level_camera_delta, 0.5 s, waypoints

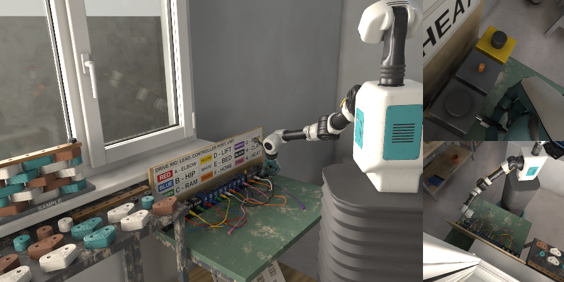R 251 754 1692, -41 90 -13, 60 37 71, 1, tips 18 34 106, 19 55 108, 7 45 62, -10 44 56, -22 42 50. Base. Camera 783, -1 30 95, 100 4 0

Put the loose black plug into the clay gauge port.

R485497511497517495499t502518490i505481486m500500500r499500499l500500500 B500500500
